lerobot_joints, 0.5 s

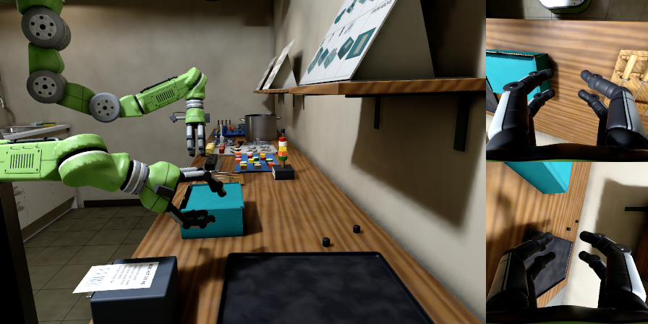R joints 24 -28 49 73 72 -69 -46, 575 -230 140, 79 39 -47, 42 21 88, 40, tips 18 -28 146, 18 28 146, -18 28 146, -18 -28 146. L joints 15 -6 61 57 79 -151 -36, 504 248 161, 1 -26 -97, 0 97 -26, 40, tips 18 28 146, 18 -28 146, -18 -28 146, -18 27 147. Torso joints 796. Base. Camera 620 -866 361, 4 98 -21, 100 -5 -3
{"right_j1.pos": 24.1, "right_j2.pos": -27.9, "right_j3.pos": 49.2, "right_j4.pos": 73.1, "right_j5.pos": 72.2, "right_j6.pos": -68.6, "right_j7.pos": -45.8, "right_grip.pos": 31, "right_thumb_x.pos": 18.1, "right_thumb_y.pos": -28.0, "right_thumb_z.pos": 146.4, "right_index_x.pos": 18.4, "right_index_y.pos": 27.6, "right_index_z.pos": 146.4, "right_middle_x.pos": -18.4, "right_middle_y.pos": 27.6, "right_middle_z.pos": 146.4, "right_ring_x.pos": -18.4, "right_ring_y.pos": -27.6, "right_ring_z.pos": 146.3, "left_j1.pos": 15.3, "left_j2.pos": -6.5, "left_j3.pos": 60.8, "left_j4.pos": 57.2, "left_j5.pos": 79.0, "left_j6.pos": -151.4, "left_j7.pos": -35.8, "left_grip.pos": 31, "left_thumb_x.pos": 18.2, "left_thumb_y.pos": 28.1, "left_thumb_z.pos": 146.3, "left_index_x.pos": 18.4, "left_index_y.pos": -27.5, "left_index_z.pos": 146.5, "left_middle_x.pos": -18.4, "left_middle_y.pos": -27.8, "left_middle_z.pos": 146.4, "left_ring_x.pos": -18.4, "left_ring_y.pos": 27.4, "left_ring_z.pos": 146.5, "t1.pos": 796.5, "forward.pos": 0.0, "left.pos": 0.0, "turn_left.pos": 0.0}

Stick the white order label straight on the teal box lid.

{"right_j1.pos": 24.4, "right_j2.pos": -28.8, "right_j3.pos": 49.5, "right_j4.pos": 73.9, "right_j5.pos": 72.5, "right_j6.pos": -68.9, "right_j7.pos": -45.9, "right_grip.pos": 32, "right_thumb_x.pos": 18.1, "right_thumb_y.pos": -28.1, "right_thumb_z.pos": 146.8, "right_index_x.pos": 18.4, "right_index_y.pos": 28.2, "right_index_z.pos": 147.0, "right_middle_x.pos": -18.4, "right_middle_y.pos": 28.2, "right_middle_z.pos": 147.0, "right_ring_x.pos": -18.4, "right_ring_y.pos": -27.7, "right_ring_z.pos": 146.2, "left_j1.pos": 15.5, "left_j2.pos": -7.7, "left_j3.pos": 61.8, "left_j4.pos": 57.8, "left_j5.pos": 79.5, "left_j6.pos": -151.9, "left_j7.pos": -35.6, "left_grip.pos": 31, "left_thumb_x.pos": 18.2, "left_thumb_y.pos": 28.2, "left_thumb_z.pos": 146.3, "left_index_x.pos": 18.4, "left_index_y.pos": -27.7, "left_index_z.pos": 146.4, "left_middle_x.pos": -18.4, "left_middle_y.pos": -27.4, "left_middle_z.pos": 146.5, "left_ring_x.pos": -18.4, "left_ring_y.pos": 27.4, "left_ring_z.pos": 146.5, "t1.pos": 796.5, "forward.pos": -28.1, "left.pos": 11.6, "turn_left.pos": -5.9}
